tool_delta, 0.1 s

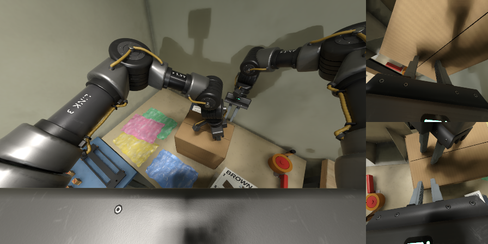R 234 506 365, -28 81 -51, -89 -2 45, 19. L 173 538 290, 31 95 1, -3 0 100, 40. Base. Head 0 56. Camera 781, 0 83 56, 100 0 0

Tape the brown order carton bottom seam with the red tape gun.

R501465484496469495531 L502500504500501500501 B500500500 E501500
